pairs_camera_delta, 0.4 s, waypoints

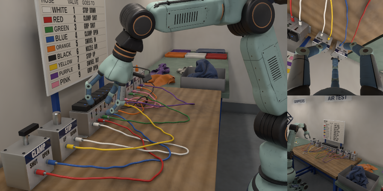R -115 23 746, -39 83 39, -29 29 -91, 52, tips 0 -34 147, 29 17 146, -29 17 147. Base. Camera 461, -1 -95 -30

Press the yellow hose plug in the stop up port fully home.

done
